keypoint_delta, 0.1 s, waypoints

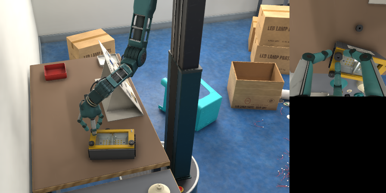R -237 1017 1157, 0 100 -1, 98 0 -21, 36, tips 0 -26 152, 23 13 152, -23 13 152. Base. Camera 1117, 0 58 81, 100 0 0

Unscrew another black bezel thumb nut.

R501500499508501530491501475t500499500i501501500m499501500 B500500500
